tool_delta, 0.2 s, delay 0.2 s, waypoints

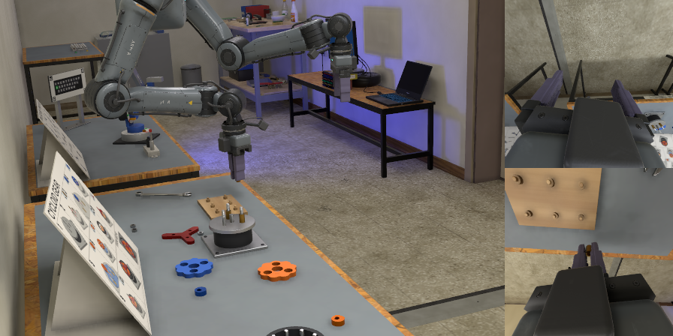R -79 571 1859, 0 100 0, -54 0 84, 12. L 246 399 2062, 0 100 0, 6 0 -100, 94. Base. Camera 1488, -2 28 96, 100 7 0

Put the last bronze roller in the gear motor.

R568413450500500500488 L500500500 B500500500
